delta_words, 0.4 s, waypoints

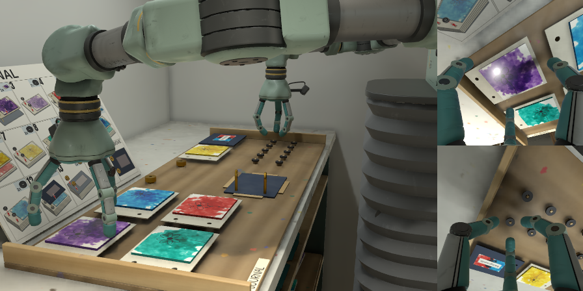R 162 274 1345, 0 100 0, -32 0 -95, 41, tips 0 -29 146, 25 15 147, -25 15 147. L -205 272 686, -1 100 -2, 32 2 95, 131, tips 0 74 147, 63 -37 147, -63 -37 147. Base. Camera 325, 0 23 97, 100 0 0

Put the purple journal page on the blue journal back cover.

R right 0 tipaway 0 open 2t500500500i500500500m500500500 L right 2 down 28 near 3 open 1t500500500i500500500m500500500 B500500500
